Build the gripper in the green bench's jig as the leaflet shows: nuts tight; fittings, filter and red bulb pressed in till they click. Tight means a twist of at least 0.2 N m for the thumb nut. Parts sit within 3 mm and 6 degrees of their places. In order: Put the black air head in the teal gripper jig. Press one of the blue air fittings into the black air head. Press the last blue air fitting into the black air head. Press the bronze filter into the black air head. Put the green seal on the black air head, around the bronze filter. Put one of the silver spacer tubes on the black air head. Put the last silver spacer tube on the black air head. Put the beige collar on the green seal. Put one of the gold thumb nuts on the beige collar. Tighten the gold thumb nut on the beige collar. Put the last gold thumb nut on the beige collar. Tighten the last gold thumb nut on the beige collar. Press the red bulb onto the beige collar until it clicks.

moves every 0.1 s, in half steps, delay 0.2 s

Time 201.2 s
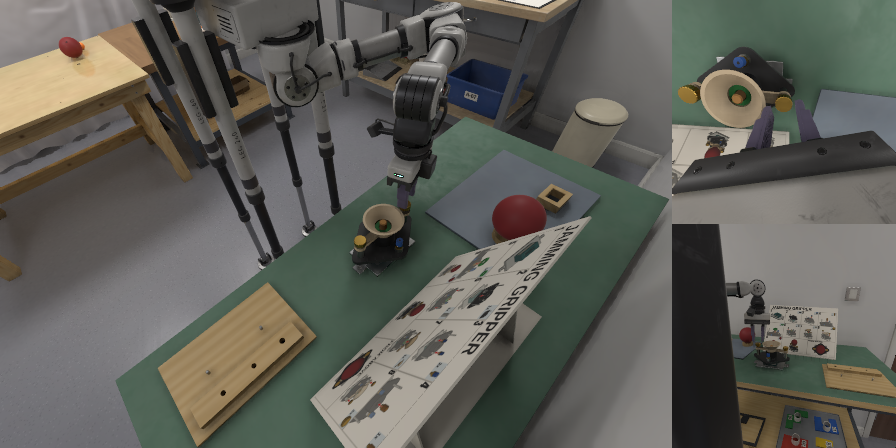C550 R527627366500600500531500595031e555575450

R500504500500378500500
R500506500499378501500
R501502501499378499500
R501494501499378499500
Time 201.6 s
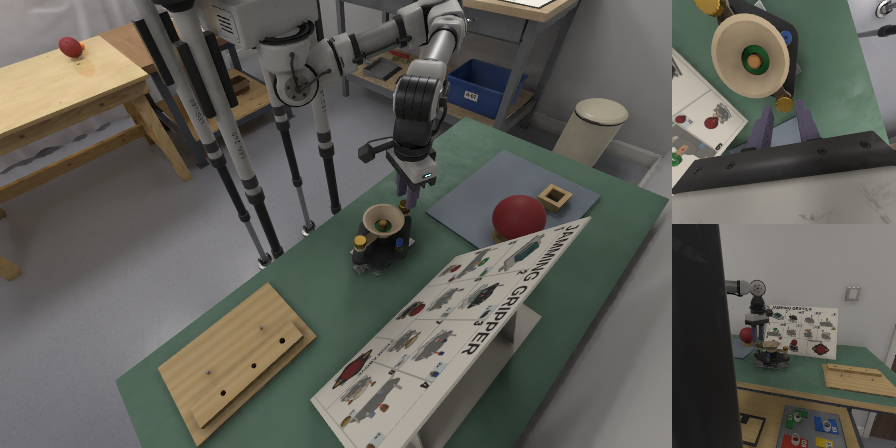C550 R527628366500600500445500584031e554568451

R500494500500378500500
R500498500500378500500e497488500
R500500500499378499500e499496501
R500500500499378499500e501504501
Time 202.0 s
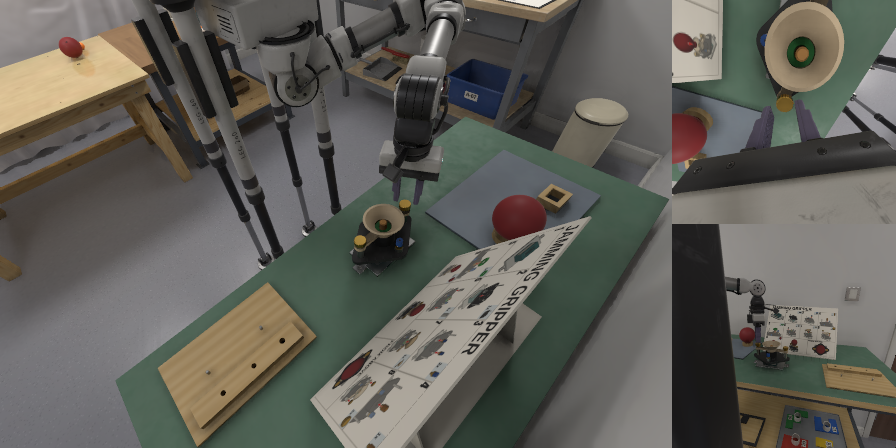C550 R527627366500600501401500510031e552561451

R500500500500378500500e501504499
R499500499500378500500e500496500
R500500500499378499500e500500500
R500500500499380499500
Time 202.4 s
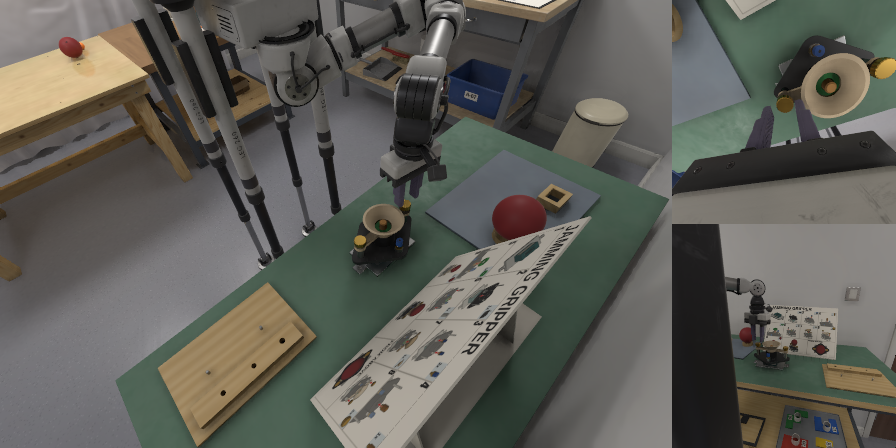C550 R527627366500600500429500429031e552561451

R500500500500380500500e501506501
R500504500500386500500e501506499
R500522500500426500500
R500536500500472500483
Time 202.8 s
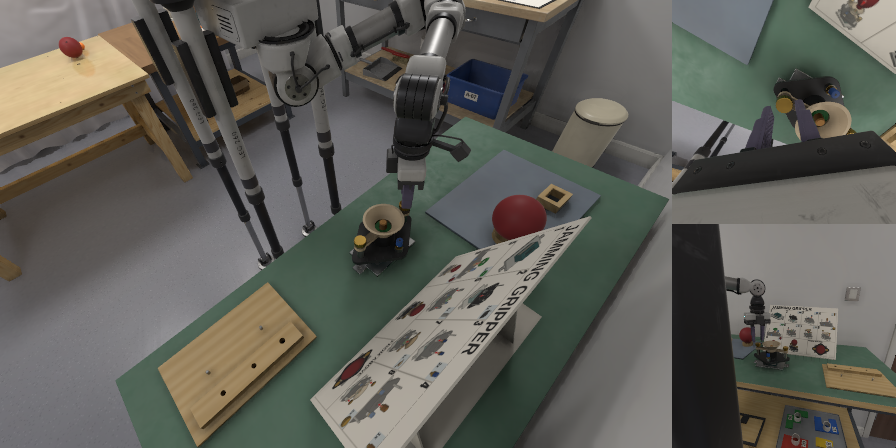C550 R527627366500600500508500400031e552561452

R499530501
hold
hold
hold
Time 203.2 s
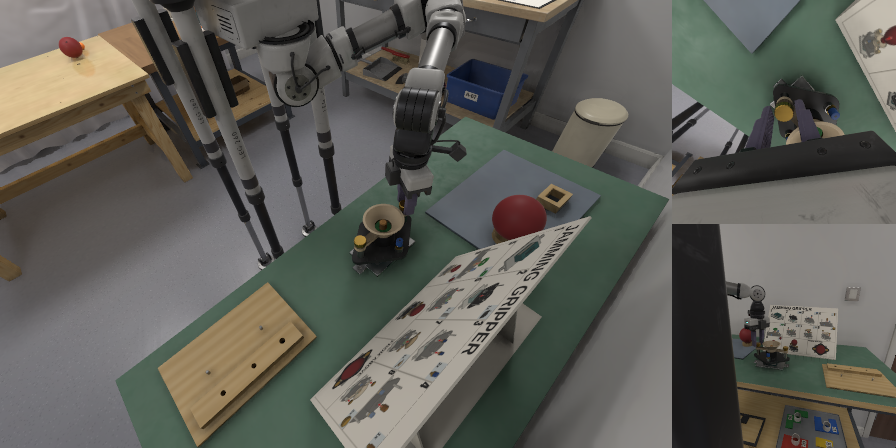C550 R527633366500600500520500402024e552563451

hold
R500498500500508500500
R500500500500548500500
R500500500500594500500
R500500500500618500500
